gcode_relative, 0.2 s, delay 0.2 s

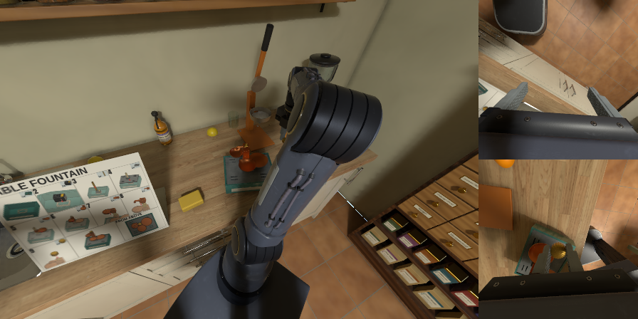R 156 -567 215, 0 0 -100, -96 28 0, 27. L 392 398 213, 0 0 -100, 0 100 0, 110. Base. Head -54 48. Camera 18 -64 639, 39 -54 -74, -81 -59 0

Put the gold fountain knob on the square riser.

T1 G91 G1 X20.2 Y16.1 Z4.2 A0.0 B-0.1 C7.6 S0.0
T2 G91 G1 X0.0 Y0.3 Z-0.1
